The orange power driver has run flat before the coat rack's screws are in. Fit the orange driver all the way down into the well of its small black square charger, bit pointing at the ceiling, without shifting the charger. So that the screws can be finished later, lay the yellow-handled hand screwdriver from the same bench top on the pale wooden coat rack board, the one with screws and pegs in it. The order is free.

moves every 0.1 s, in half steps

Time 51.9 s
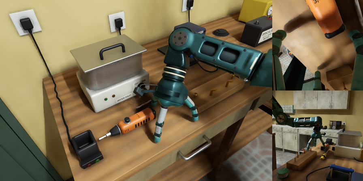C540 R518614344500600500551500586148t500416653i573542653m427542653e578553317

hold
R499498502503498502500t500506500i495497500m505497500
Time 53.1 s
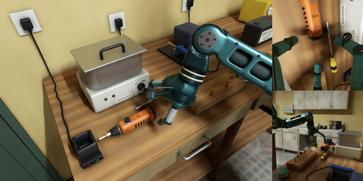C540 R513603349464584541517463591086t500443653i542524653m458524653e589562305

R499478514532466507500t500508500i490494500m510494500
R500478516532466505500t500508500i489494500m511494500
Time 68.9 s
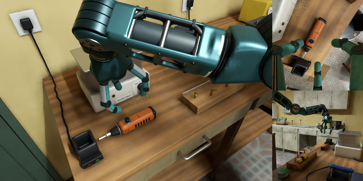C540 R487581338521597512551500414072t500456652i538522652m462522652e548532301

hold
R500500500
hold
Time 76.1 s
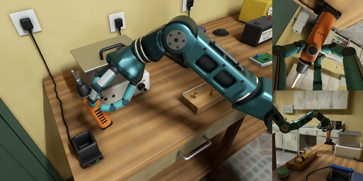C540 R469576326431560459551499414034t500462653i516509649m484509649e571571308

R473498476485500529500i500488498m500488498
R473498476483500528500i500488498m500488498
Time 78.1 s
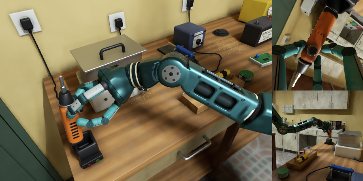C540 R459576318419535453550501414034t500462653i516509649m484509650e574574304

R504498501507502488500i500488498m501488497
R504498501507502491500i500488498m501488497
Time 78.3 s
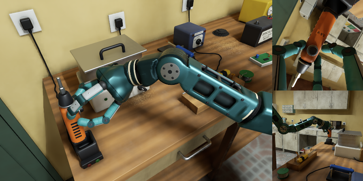C540 R459577318420539454550501413034t500462653i516509649m484509650e573573304

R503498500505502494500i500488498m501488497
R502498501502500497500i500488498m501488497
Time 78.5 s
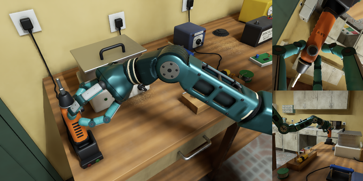C540 R460577318421543456549502413034t500462653i516509649m484509650e572573304

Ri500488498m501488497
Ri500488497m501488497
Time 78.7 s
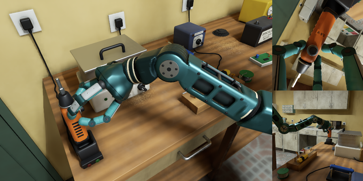C540 R460577318421544456549502413034t500462653i516509649m484509650e572573304

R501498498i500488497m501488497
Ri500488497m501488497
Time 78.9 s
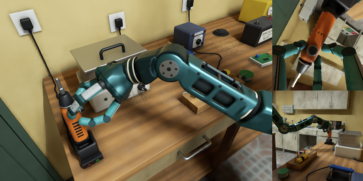C540 R460577318422544456549502413034t500462653i516509649m484509650e572573304

R501500498501500498500i500488498m501488497
R502502501i500488498m501488497
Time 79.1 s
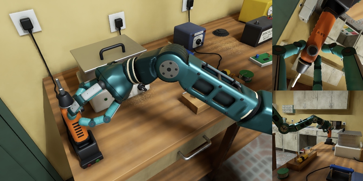C540 R460577318422544456549502413034t500462653i516509649m484509650e572573304

R500506500501500498500i500488498m501488497
R500512500501500498500i500488498m501488497
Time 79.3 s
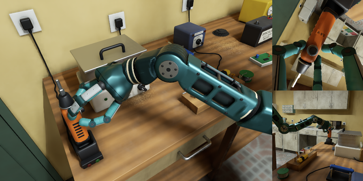C540 R460578318422545457549502413034t500462653i516509649m484509650e572573304

R501516498501500498500i500488497m501488497
R503520500i500488497m501488497
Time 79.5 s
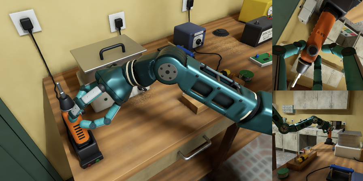C540 R460580318422546457549502413034t500462653i516509649m484509650e572573304

R503522500i500488497m501488497
R502526501i500488498m501488497
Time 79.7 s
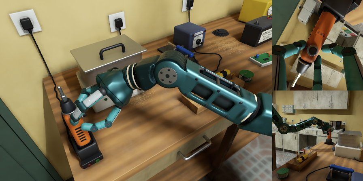C540 R460582318422546457549502413034t500462653i516509649m484509650e573573303

R500530500i500488498m501488497
R500532500i500488498m501488497
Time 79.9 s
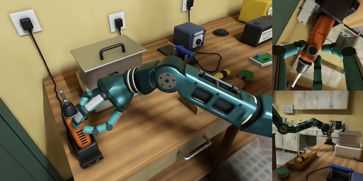C540 R460586318422546457549502413034t500462653i516509649m484509650e573574303

R503528500i500488498m501488497
R503522500i500488497m501488497
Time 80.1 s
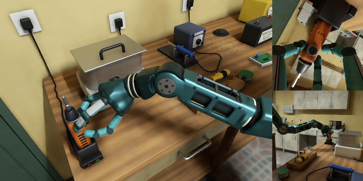C540 R460589318423546457549502413034t500462653i516509649m484509650e574574303

R502516501i500488497m501488497
R500510500i500488497m501488497
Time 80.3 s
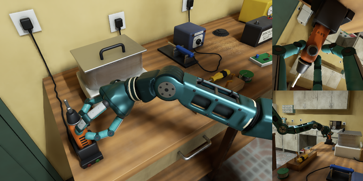C540 R460591318422546457549502413034t500462653i516509649m484509650e574574303

R500504500i500488498m501488497
Ri500488498m501488497
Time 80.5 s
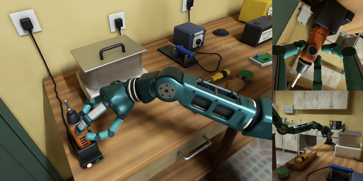C540 R460592318422546457549502413034t500462653i516509649m484509650e574574303

Ri500488498m501488497
Ri500488498m501488497
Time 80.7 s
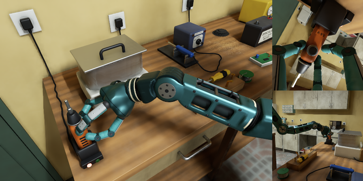C540 R460592318422546457549502413034t500462653i516509649m484509650e574574303

Ri500488498m501488497
Rt500513496i499496499m501495499
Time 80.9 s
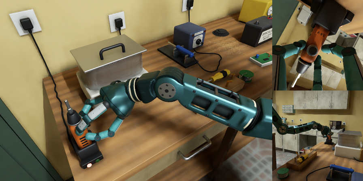C540 R460592318422546457549502413034t500462653i516509649m484509650e574574303

Rt500501500i499500500m501500500
Rt500499500i501501500m499501500
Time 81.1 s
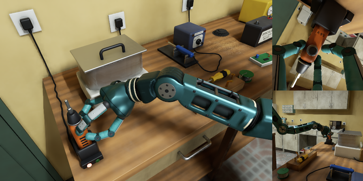C540 R460592318422546457549502413035t500460653i516509649m484509650e574574303

R500502500t500499500i502501500m498501500
Rt500499499i503502500m497502500
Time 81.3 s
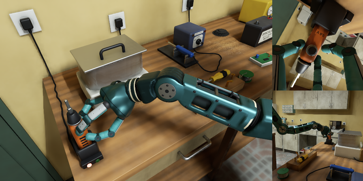C540 R460592318422546457549502413037t500458653i517510649m483510650e574574303

Rt500499499i503502500m497502500
Rt500493499i515509502m486508501
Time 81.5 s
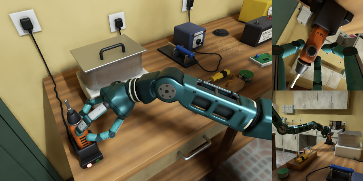C540 R460592318422546457549502413040t500458653i519511649m481511650e574574303

Rt500489500i520512503m480512502
Rt500493500
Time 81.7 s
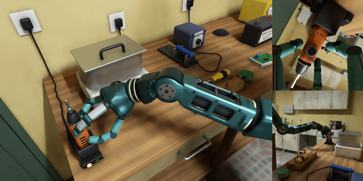C540 R460592318422546457549502413061t500452653i530517651m471517651e574574303

Rt500499500i510506501m489506501
Rt500503500m495503501
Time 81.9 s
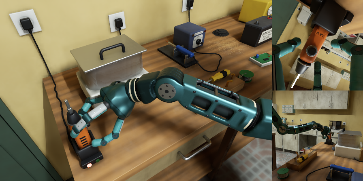C540 R460592318422546457549502413074t500449653i537521652m463521652e574574303

Rt500504500
R502500501t500503500
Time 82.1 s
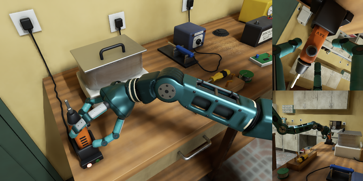C540 R460592318422546457549502413077t500452653i539523652m460523652e574574303

R506498502t500502500
R514494508
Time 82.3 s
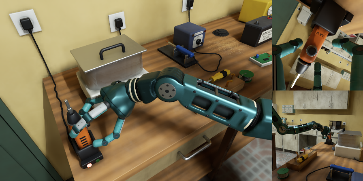C540 R460592318422546457549502413076t500453653i540523652m460523653e575575303

R522488514
R531484519
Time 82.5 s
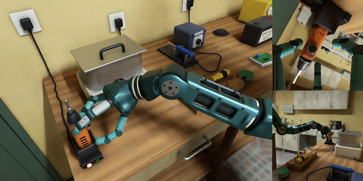C540 R463591320422546457549502413076t500453653i540523652m460523653e576575303

R538478522
R547470527t500495500i505503501m495503500
